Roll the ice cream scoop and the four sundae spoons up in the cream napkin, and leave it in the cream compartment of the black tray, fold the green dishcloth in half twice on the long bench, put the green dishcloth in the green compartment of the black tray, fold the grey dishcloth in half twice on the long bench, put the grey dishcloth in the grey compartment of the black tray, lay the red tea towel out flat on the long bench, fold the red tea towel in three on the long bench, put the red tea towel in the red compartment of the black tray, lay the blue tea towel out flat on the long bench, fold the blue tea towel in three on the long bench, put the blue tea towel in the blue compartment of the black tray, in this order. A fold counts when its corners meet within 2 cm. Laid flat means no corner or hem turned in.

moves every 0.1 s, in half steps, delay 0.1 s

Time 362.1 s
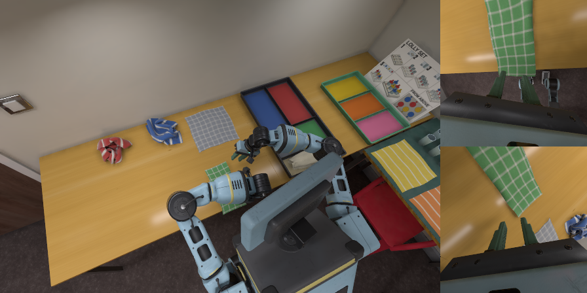C562 R530759369458590492409458500033e629721365 L531759320471596503596529501033e474696295

R517496489490528498500 L472494500505532493500
R519494490490528498503 L472494500505532493503
R520494488490528498500 L470494499507534492500e452506458
R520492488490528498500 L470494499507534492500e455508457
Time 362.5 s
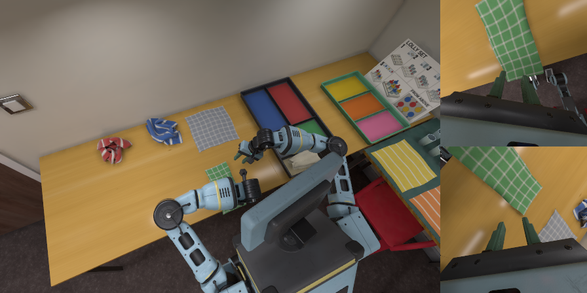C562 R534758367458591494411460523036e634719365 L525758320479597513595523478036e463698289

R520492488488528498500 L470492499505532493500
R517494489488528498500 L472494500505532493503
R517496489491530496500 L473496498505532493500
R518496488491528496503 L473494498505534491500
